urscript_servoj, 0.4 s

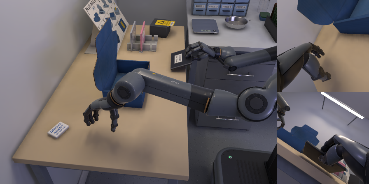R joints -32 15 -11 106 -8 32 17, 462 -247 46, 88 22 -42, 41 10 91, 4, tips 17 37 123, 24 58 125, 6 57 124, -13 54 121. L joints 45 31 -26 61 38 -55 -8, 761 290 65, 9 19 -98, -92 39 -2, 69, tips 16 -4 123, 27 -89 125, 6 -89 125, -16 -89 121. Torso joints 677. Base. Camera 519 867 699, 15 -76 -63, -99 -17 -3
servoj([-0.5663, 0.2541, -0.1913, 1.8435, -0.1351, 0.5530, 0.2903]) # right
rq_move(245) # right
set_thumb([0.017, 0.037, 0.123]) # right
set_index([0.024, 0.058, 0.125]) # right
set_middle([0.006, 0.057, 0.124]) # right
set_ring([-0.013, 0.054, 0.121]) # right
servoj([0.7778, 0.5471, -0.4604, 1.0649, 0.6571, -0.9557, -0.1348]) # left
rq_move(72) # left
set_thumb([0.016, -0.004, 0.123]) # left
set_index([0.027, -0.089, 0.125]) # left
set_middle([0.006, -0.089, 0.125]) # left
set_ring([-0.016, -0.089, 0.121]) # left
set_torso([0.677])
set_base([0.000, 0.000, 0.0000])

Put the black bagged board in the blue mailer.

servoj([-0.5634, 0.3577, -0.2094, 2.0830, -0.1842, 0.1956, 0.4049]) # right
rq_move(255) # right
set_thumb([0.019, 0.053, 0.117]) # right
set_index([0.023, 0.046, 0.120]) # right
set_middle([0.006, 0.051, 0.121]) # right
set_ring([-0.013, 0.052, 0.120]) # right
servoj([0.7789, 0.5464, -0.4607, 1.0622, 0.6576, -0.9547, -0.1356]) # left
set_middle([0.006, -0.090, 0.125]) # left
